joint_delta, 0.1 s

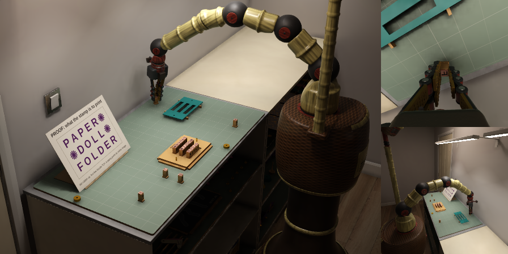R joints -8 47 23 54 -7 47 -143, 825 82 963, 15 -7 -99, 42 91 0, 15. Torso joints 328. Base. Camera -509 2116 2228, 42 -75 -51, -87 -49 0

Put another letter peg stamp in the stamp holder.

R500482493506502519497494 B500500500
